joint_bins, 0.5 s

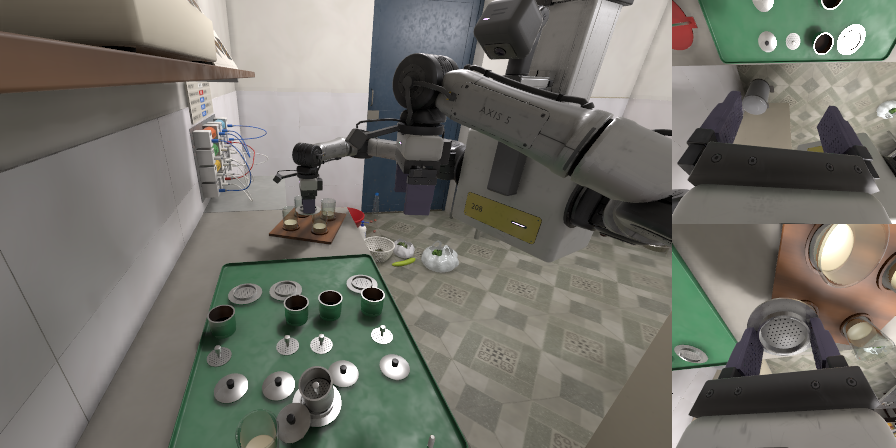R joints 78 81 -76 111 -91 93 -131, 428 -461 931, 0 1 -100, -33 -94 -1, 59. L joints 110 25 -80 96 111 -106 45, 475 71 1153, 0 0 -100, -52 -86 0, 94. Torso joints 242. Base. Camera 825 437 1329, -44 -79 -43, -88 48 2

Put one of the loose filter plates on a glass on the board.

123 161 136 93 134 129 61 137 128 128 128 128 128 128 128 255 128 128 128 128
